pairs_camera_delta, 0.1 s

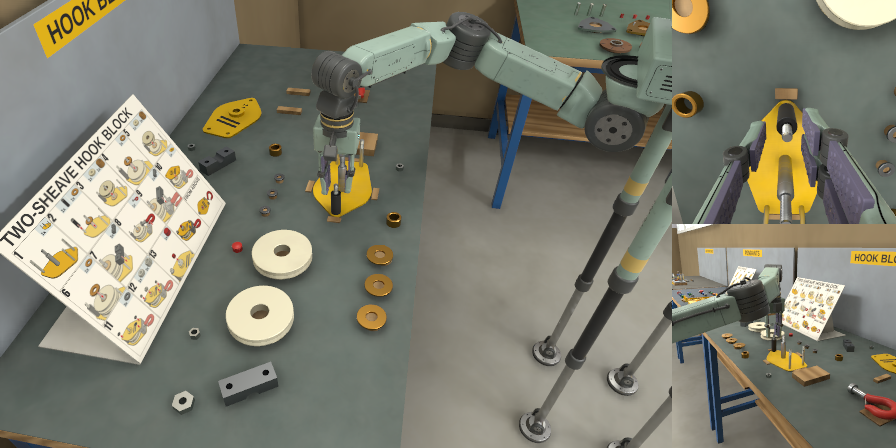R 2 -87 1076, 0 73 68, -98 -12 13, 34. Base. Camera 1603, 0 -73 -68

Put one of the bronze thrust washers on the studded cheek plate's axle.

position x=+16 y=+0 z=-34 rotation rx=+0.1 ry=+0.0 rz=+0.0 grip=+36
